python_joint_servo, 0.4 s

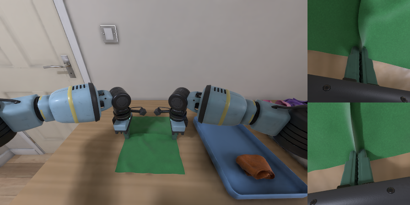R joints 128 23 -94 84 92 -87 -27, 581 -98 773, 0 0 -100, 100 -3 0, 2. L joints 133 26 -101 86 97 -82 -34, 586 128 773, 0 0 -100, -100 3 0, 2. Torso joints 250. Base. Head 0 32. Camera 249 0 1172, 85 0 -53, 0 -100 0
right.servo_j([2.239, 0.396, -1.635, 1.472, 1.606, -1.523, -0.467])
right.gripper.move(0.002)
left.servo_j([2.330, 0.457, -1.771, 1.493, 1.694, -1.433, -0.588])
left.gripper.move(0.002)
torso.move(0.250)
base.move(0.000, 0.000, 0.000)
head.move(0.000, 0.559)

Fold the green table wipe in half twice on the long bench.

right.servo_j([2.272, 0.401, -1.609, 1.479, 1.626, -1.562, -0.465])
right.gripper.move(0.001)
left.servo_j([2.358, 0.460, -1.746, 1.493, 1.717, -1.475, -0.590])
left.gripper.move(0.000)
